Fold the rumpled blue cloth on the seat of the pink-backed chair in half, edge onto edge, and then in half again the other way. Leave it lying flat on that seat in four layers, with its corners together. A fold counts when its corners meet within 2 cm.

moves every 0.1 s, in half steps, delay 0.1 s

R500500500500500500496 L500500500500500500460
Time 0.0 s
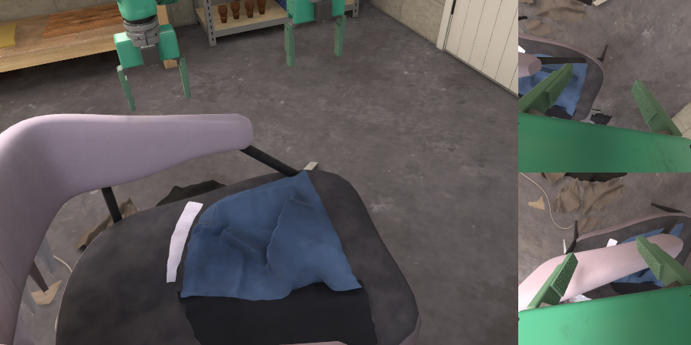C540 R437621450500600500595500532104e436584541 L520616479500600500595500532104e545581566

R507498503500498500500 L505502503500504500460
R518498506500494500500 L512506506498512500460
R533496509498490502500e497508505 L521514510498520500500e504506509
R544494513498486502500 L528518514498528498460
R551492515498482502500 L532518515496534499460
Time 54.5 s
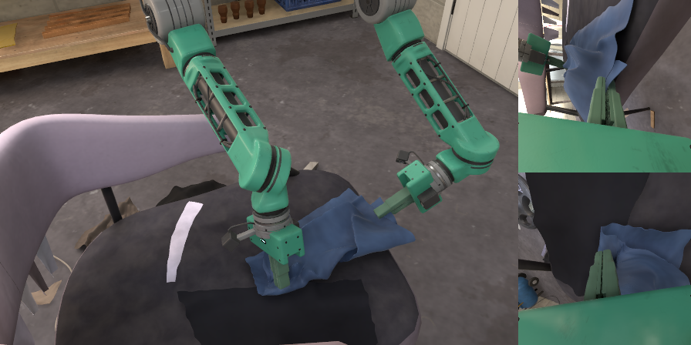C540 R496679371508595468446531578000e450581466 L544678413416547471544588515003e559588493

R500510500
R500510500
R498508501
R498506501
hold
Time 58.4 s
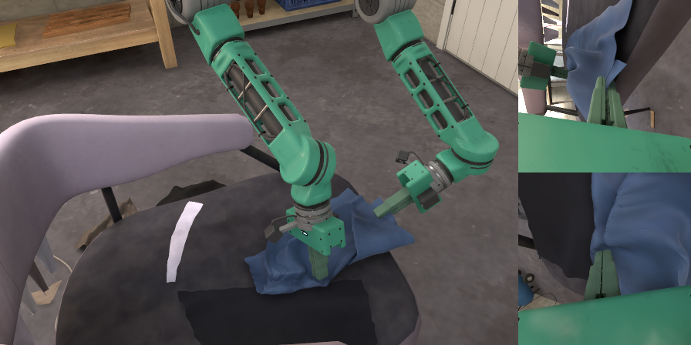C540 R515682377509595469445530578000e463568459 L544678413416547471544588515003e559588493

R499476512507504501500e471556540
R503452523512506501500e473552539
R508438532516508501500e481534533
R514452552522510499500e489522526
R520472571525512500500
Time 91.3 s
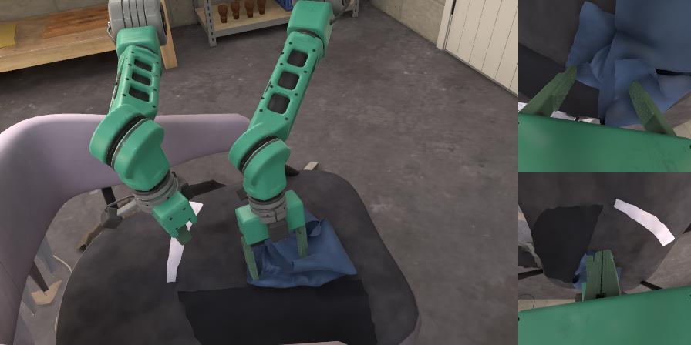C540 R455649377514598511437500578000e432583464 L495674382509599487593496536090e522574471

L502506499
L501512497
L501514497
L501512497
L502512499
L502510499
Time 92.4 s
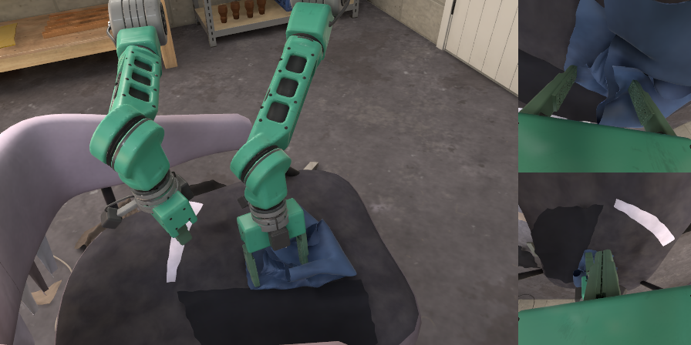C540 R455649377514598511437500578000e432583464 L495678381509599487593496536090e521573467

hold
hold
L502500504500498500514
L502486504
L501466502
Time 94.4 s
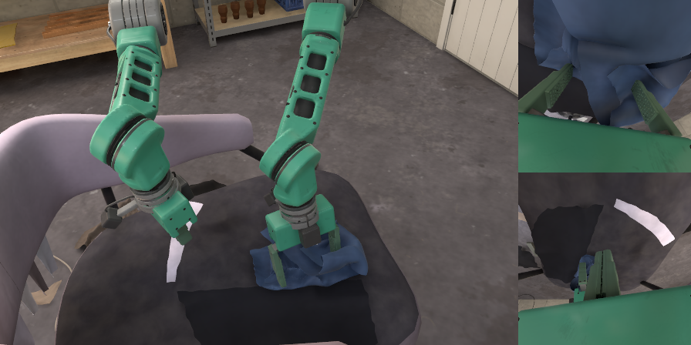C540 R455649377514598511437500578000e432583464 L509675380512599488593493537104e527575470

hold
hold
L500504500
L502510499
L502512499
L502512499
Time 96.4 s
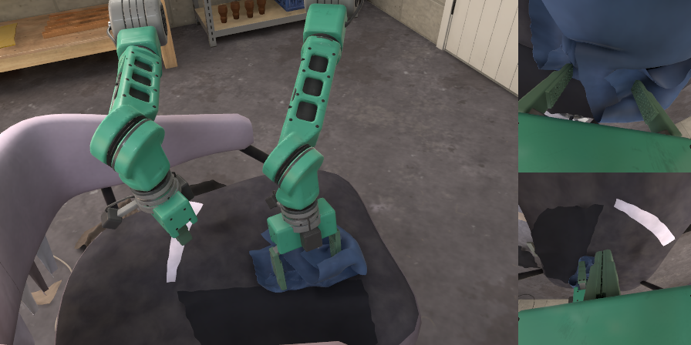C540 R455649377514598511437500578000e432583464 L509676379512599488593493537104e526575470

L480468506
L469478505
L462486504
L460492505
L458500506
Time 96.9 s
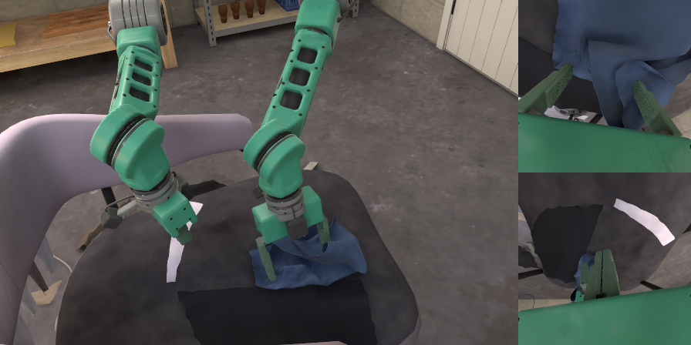C540 R456649377514598511437500578000e432583464 L503671381514598488592491537104e524573471

L458506506
L458512506501500502500
L460510505499500503500
L468508503
L478506505
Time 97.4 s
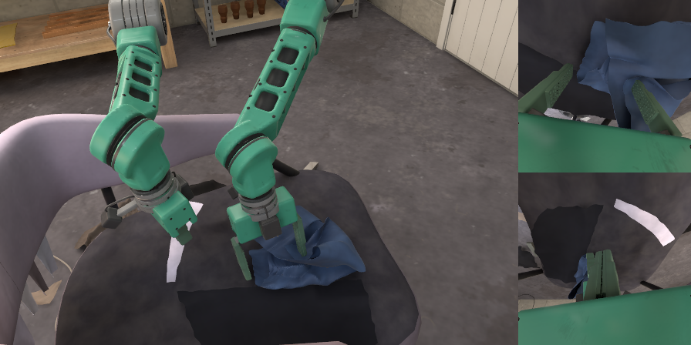C540 R455649377513598511437500578000e432583464 L492672382514598488592492537104e519571469

L488504502
hold
hold
hold
hold
hold
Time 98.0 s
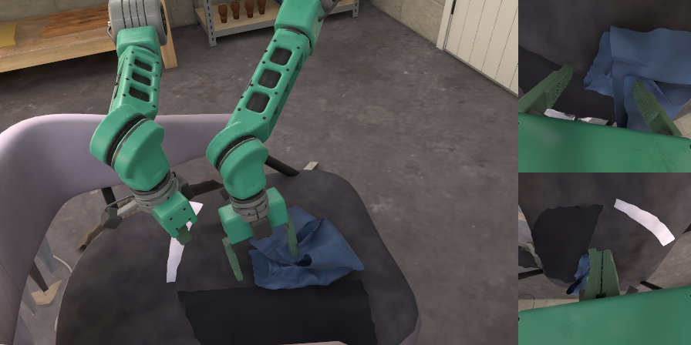C540 R455649377514598511437500578000e432583464 L489673383513598488592492537104e517571468

L496504502
L494508506
L489510510e500514509
Re500504500 L484508513e500520513
L481506515e498512513
L479502516e496502509
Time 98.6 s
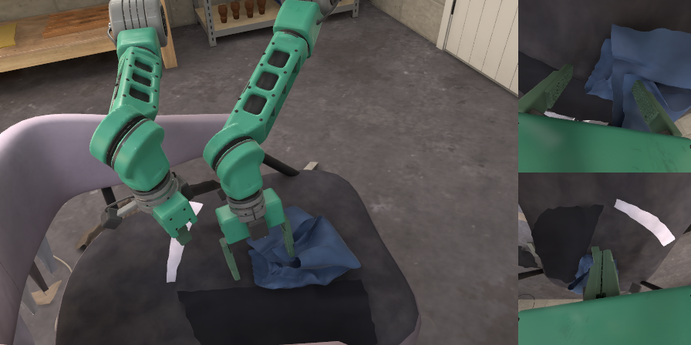C540 R456649377514598511437500578000e432583464 L487675385514598488592492537104e517573470

L479502516
L481500515
L481500515
L481502515
L484502513
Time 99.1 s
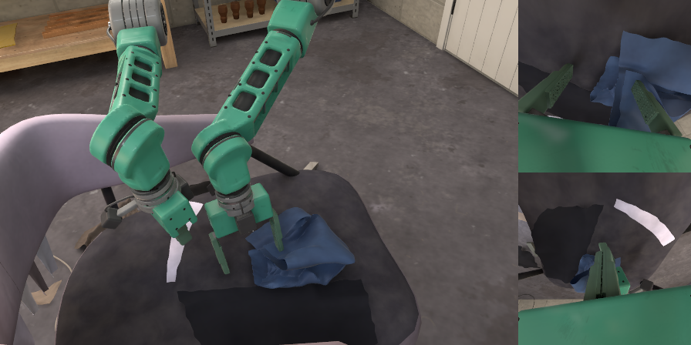C540 R456649377514598511437500578000e432583464 L482675388514598488592492537104e515574472

L489500508
L493500504
hold
hold
hold
hold
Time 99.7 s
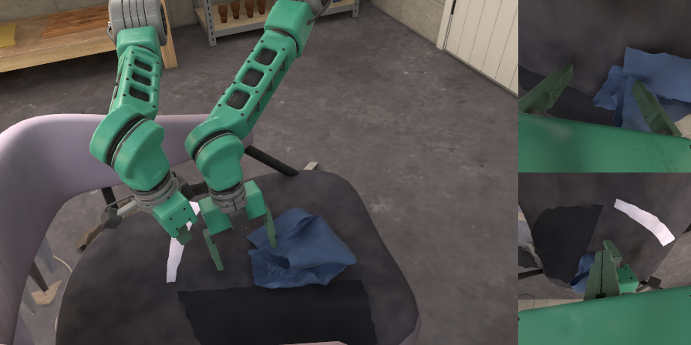C540 R455649377514598511437500578000e432583464 L479675390513598488592492537104e514574473

L500496500
L500494500
L500492500
L500490500
L500488500
L500486500
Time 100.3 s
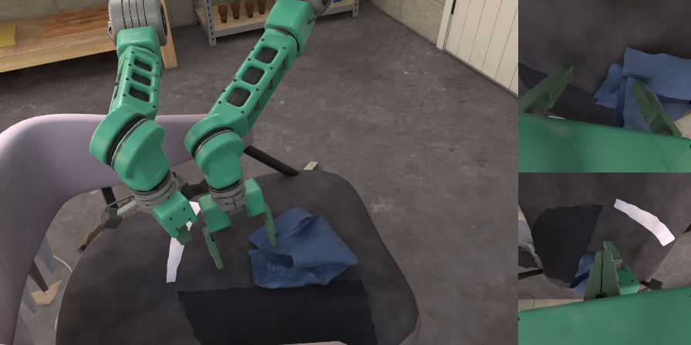C540 R455649377514598511437500578000e432583464 L479673390513598488592492537104e514574474

L500486500
L500488500
L500490500
L500494500
hold
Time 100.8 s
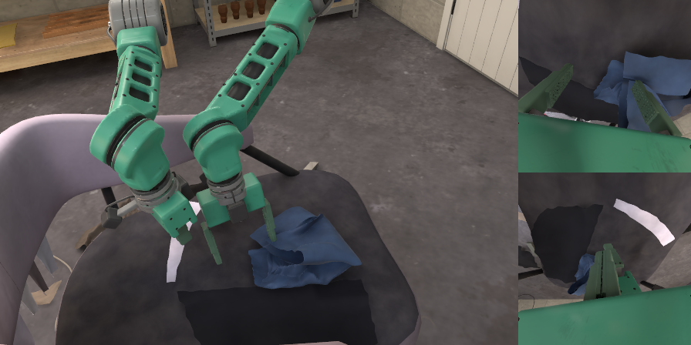C540 R455649377514598511437500578000e432583464 L479670390513598488592492537104e515574475

hold
hold
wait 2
R500500504500504500500 L504500503497502511460
R498500510501506497500 L507500505493504522460
R498502517503510496500 L515502510491506530460
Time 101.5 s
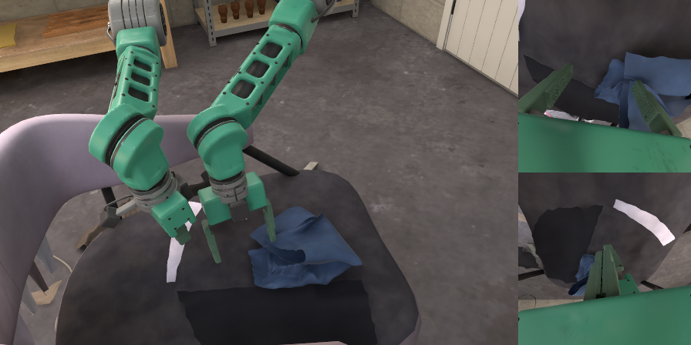C540 R455649377514598511439500579000e432583464 L479669390508599486593498537104e517575477

R498504522503512496500 L516500509488508533500
R495502521503514496500 L517500507488508533500
R492502520503514496500 L514500506488506533460
R492502520503514496500 L514502506489506535460
R494504519503512496500 L514502506489508535460
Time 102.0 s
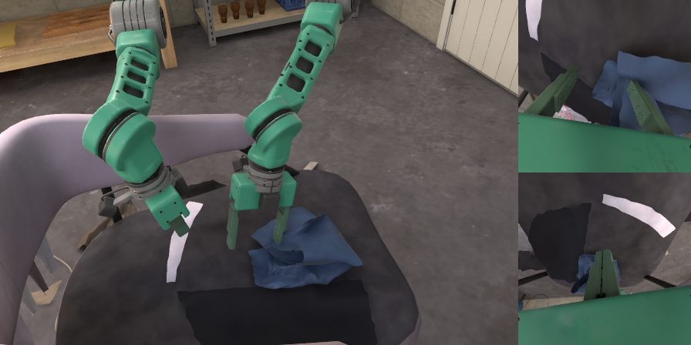C540 R454650383519598511449500586000e430587469 L483669393477594476591529529081e530585492

R497502515503510496500 L514504506489508535460
R499502512501508497500 L512506505487506536460
R508506511 L511508503486506534460
R519514515502502499500 L511508503488506533460
R534520521 L511510503490506532460
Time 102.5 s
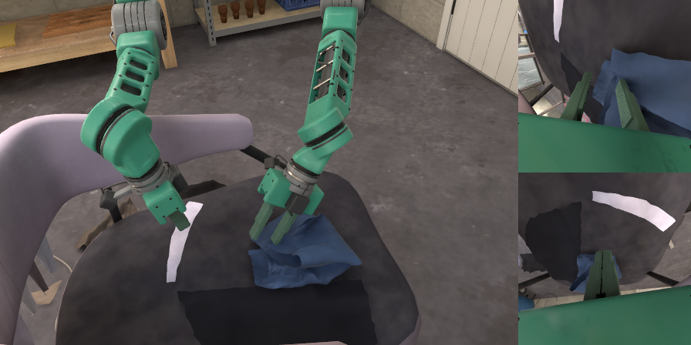C540 R455651387522597511455500589000e429589474 L487671394447579469578560518037e538590501

R544526524 L509510500489506531500
R546530528 L507510501492506523500
R547530529 L504512500494504514500
R547528529 L500512500
R547528529 L500510500499500503500
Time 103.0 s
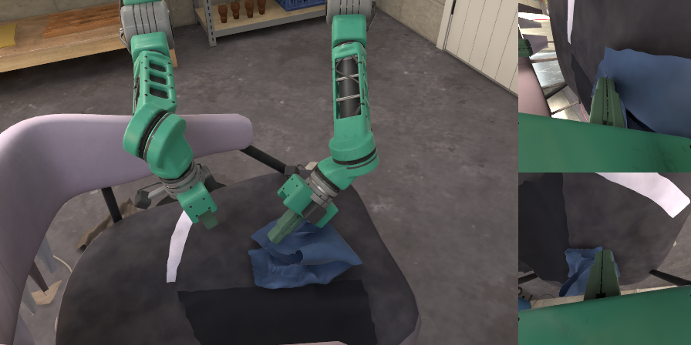C540 R466658394522597511455500589000e432592479 L489674394430564467564576510000e540592501

R546530528 L500508500
R545532526 L500508500
R539538522 L500508500
R534544518
R528552515
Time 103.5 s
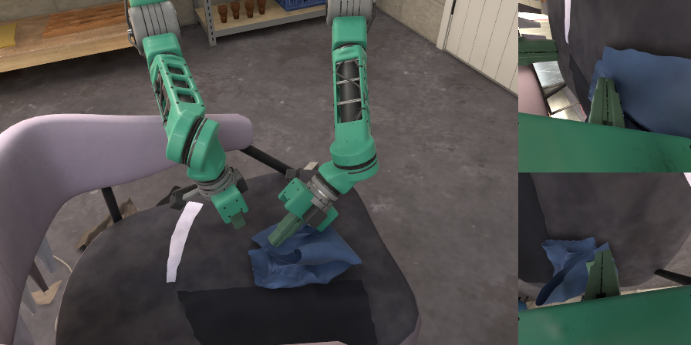C540 R478667401522597511455500589000e434594483 L489676394430563467564576510000e540593499

R523552508 L500502500
R516546505
R511538503
R507526501
R505514502 L498500501
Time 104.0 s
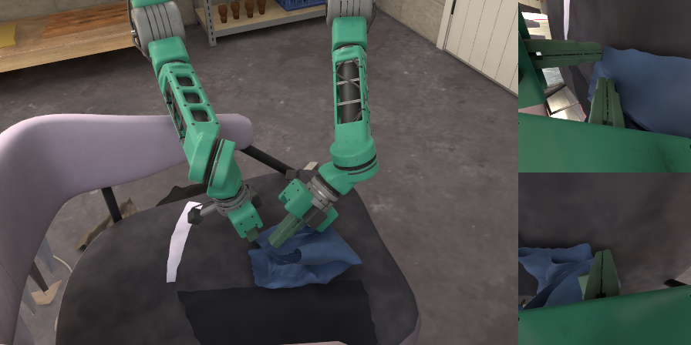C540 R483680403522597511455500589000e437594481 L489676394430563467564576510000e540593499

hold
hold
R498500501
hold
L500498500
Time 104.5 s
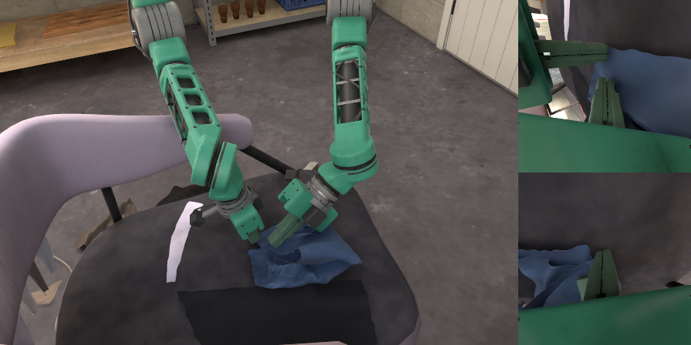C540 R483681403522597511455500589000e437594481 L489676394430563467564576510000e540593499

L503486501
L508470502
R500504500e500506500 L520460503501500493500
R500506500 L530454502502500487500
R499502503 L538450500504500482500
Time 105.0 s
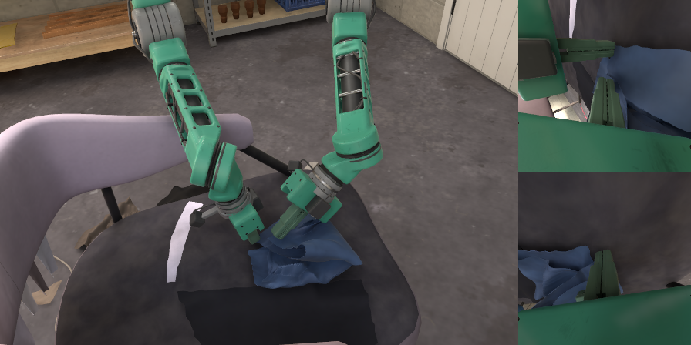C540 R483682403522597511455500589000e437594481 L492669395432566467567574511000e541593503

R500500500498500501500 L544446497503500480500
R500504500499500503500 L546446498504498478500
R500502500499500503500 L547448500504498478500
L544454493506500472500
R500500500497500504500 L536470483508500468500
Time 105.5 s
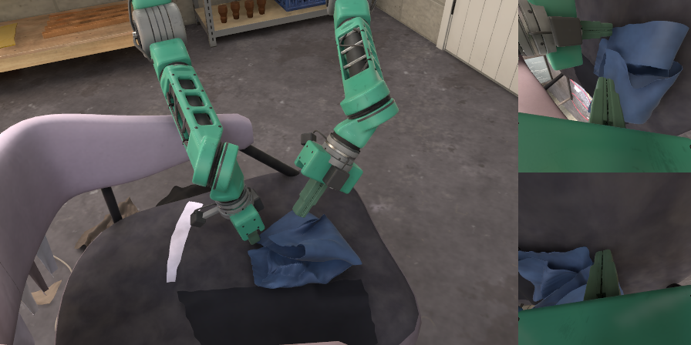C540 R483682403521597510455500589000e437595481 L504655395447579469579559514000e541590508

L529478473508498464500
R498500496497500504500 L528480472508496464500
R497500499497500504500 L529480473508496464500
R500500500497500504500 L532480474507498462500
R500500500499500503500 L531480477508498464500
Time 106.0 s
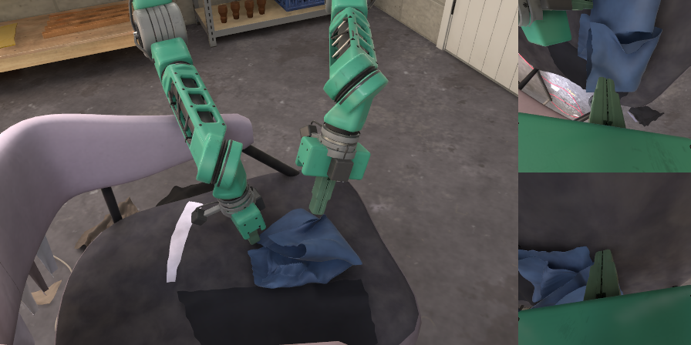C540 R483682403518598508455500589000e437595482 L512649388476594474594529519000e539585500

R499500498500500504500 L530478475506496465500
R499500498497500504500 L526480477506498468500
L520484483505498475500
L511490492503498485500
R499500503501500502500
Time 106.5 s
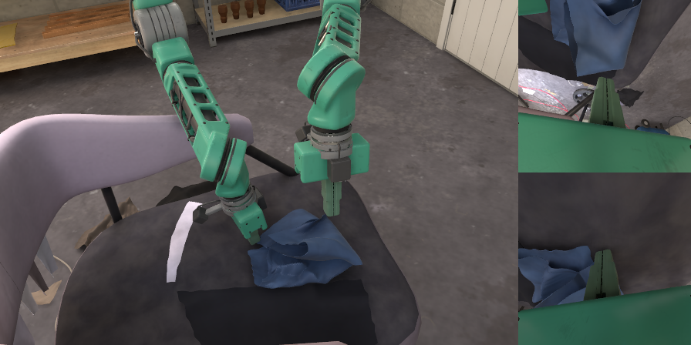C540 R483682403515599507455501589000e437595483 L519644383504598479597501522000e535580488

R501500502
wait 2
L500500500
L500500500500500500540
L503504496500500500540
L508512494500500500540
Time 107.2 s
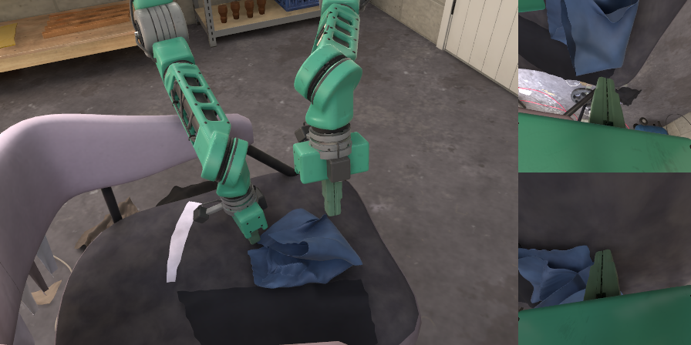C540 R483682403514599507455500589000e438595482 L519644383505598479597500522000e535580488

L514522488500500500540
L518530483500500500540
L519534481500500500540
L519536481500500500540
L515538485500500500536
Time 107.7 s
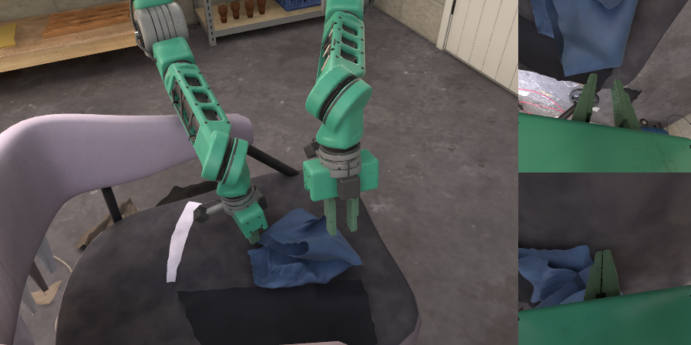C540 R483682403514599507455500589000e438595482 L524651379505598480597500522030e536580485

L509542491
L501544497
L497544499
L491544500
L487544498
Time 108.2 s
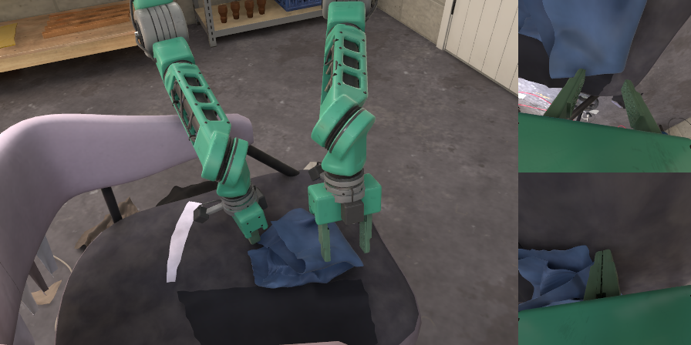C540 R483682403514599507455500589000e438595482 L525664377505598480597500522062e536581481

L485544497
L485542497
L487536498
L491528500
L494518501
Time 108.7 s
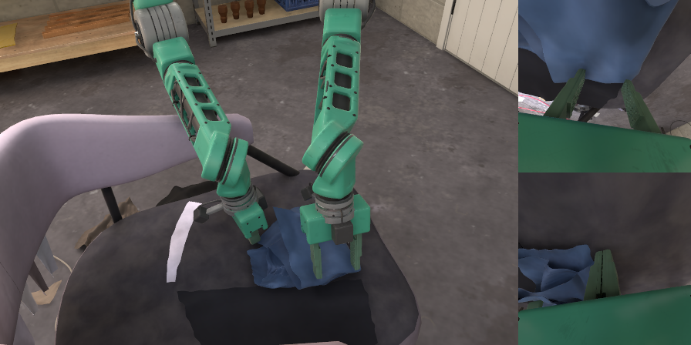C540 R483682403514599507455500589000e438595482 L521674376505598480597500522062e534582477

hold
hold
hold
hold
L500506500
L500510500
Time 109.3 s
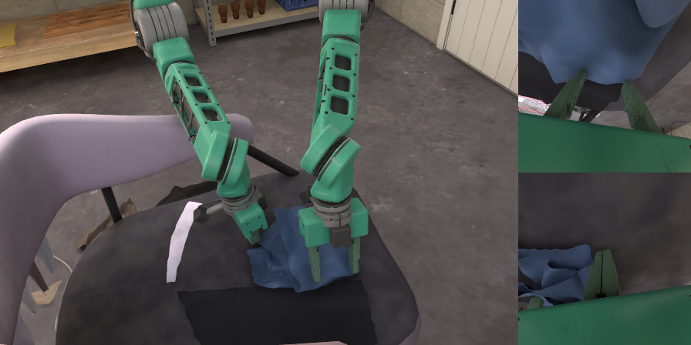C540 R483682403514599507455500589000e438595482 L521675376505598480597500522062e534582477

L500514500
L499514498
L501516497
L502518499
L503518501
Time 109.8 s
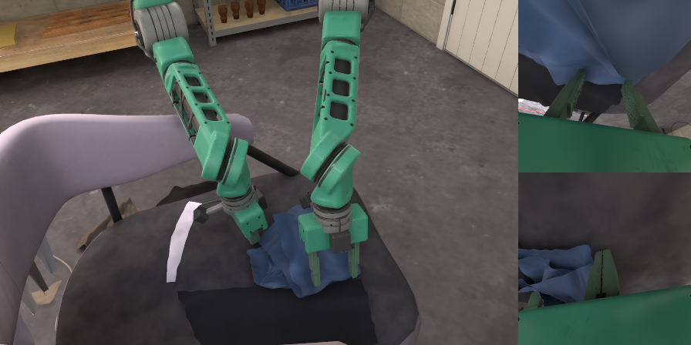C540 R483682403514599507455500589000e438595482 L521678375505598480597500522061e534581475

L502520504
L500524504
L500524504
L499526507
L498526510
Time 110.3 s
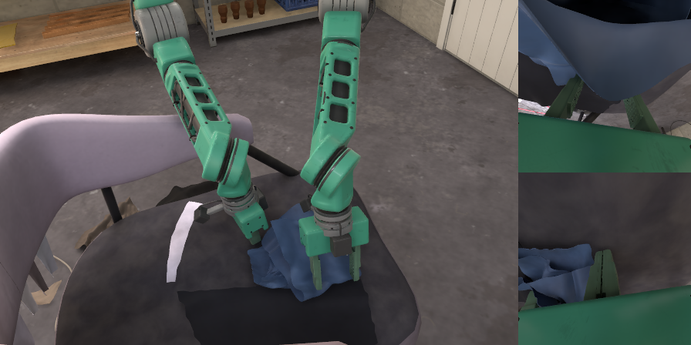C540 R483682403514599507455500589000e438595482 L521678374506598480597499523061e533580473

hold
L498526513
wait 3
L498520513
L498514513
L497506515
L497496515
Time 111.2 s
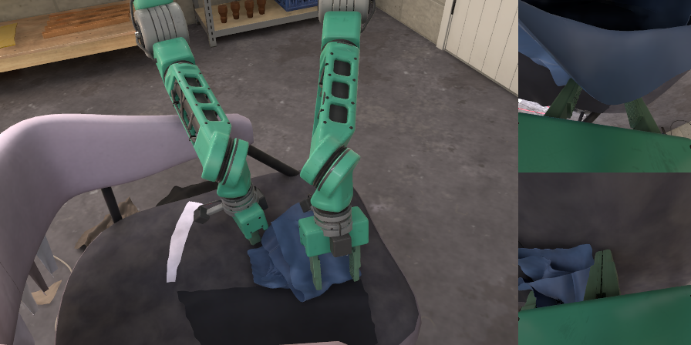C540 R483682403514599507455500589000e438595482 L521678374506598480597499522061e533580473

L496490518
L496484518
L493480517
L492480515
L493482517
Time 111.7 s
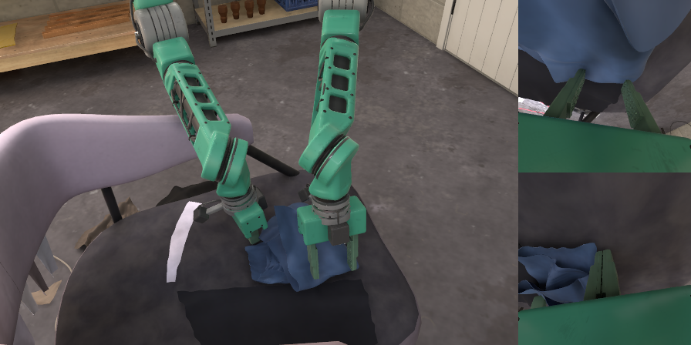C540 R483682403514599507455500589000e438595482 L520675378505598480597500522062e534582479

L495482516
L496486514
L496490509
hold
hold
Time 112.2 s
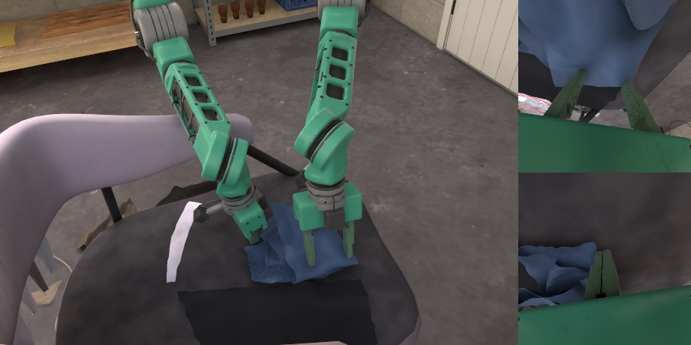C540 R483682403514599507455500589000e438595482 L519670382505598480597500522062e534584484

L500500500
hold
L500498500500500500490
L503482501500500500490
L505462502500500500490
L511454503
L516456505500500500460
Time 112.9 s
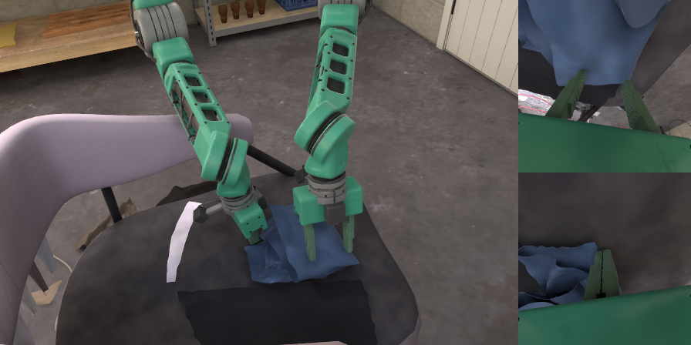C540 R483682403514599507455500589000e438595482 L519665382505598480597500522053e535583486

L523470508505498502460
L527488513511496503460
L526504515514498504460
L525516516515500503500
L522530516515498503460
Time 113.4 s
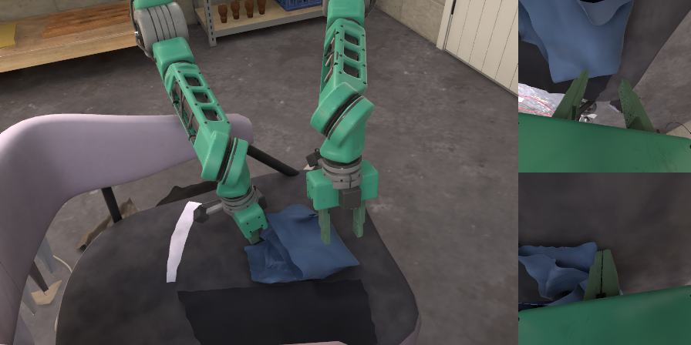C540 R483682403514599507455500589000e438595482 L525660385503599486597501524049e537582486

L518540513513496502460
L511548508
L502554504503498501500
L498554501
L496548497
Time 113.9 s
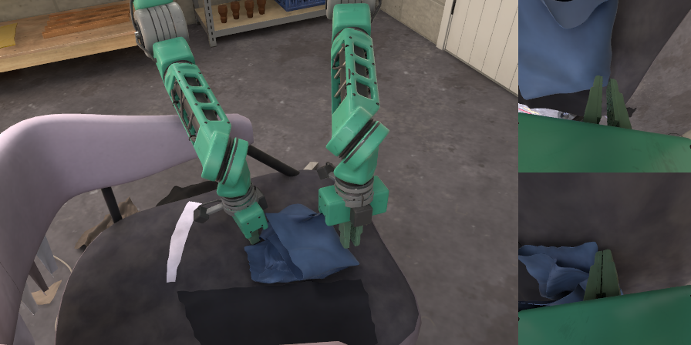C540 R483682403514599507455500589000e438595482 L529671388501600495597500526005e538582481

L496542497
L498536501
L501528502
L501520502
L500516504
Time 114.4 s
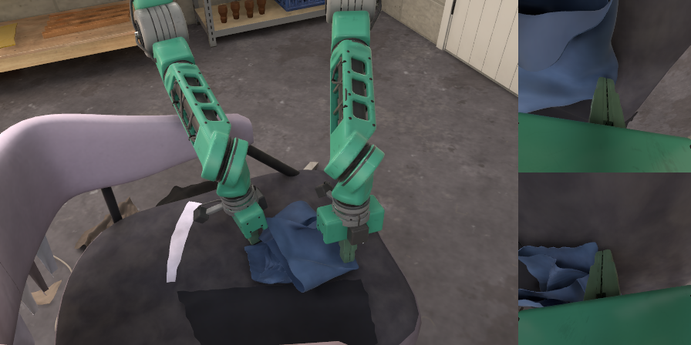C540 R483682403514599507455500589000e438595482 L528681387501600495597501526000e537582477

hold
L502514508
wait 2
L502512508
L502498508
L502480508
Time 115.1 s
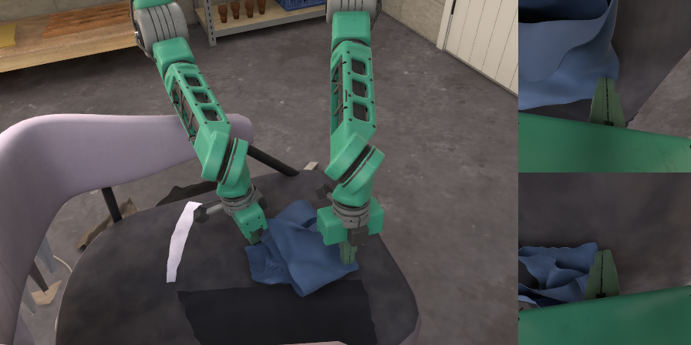C540 R483682403514599507455500589000e438595482 L528681387501600494597501526000e537582478

L500458504
L499444503
L499452514
L496472527
L492494536
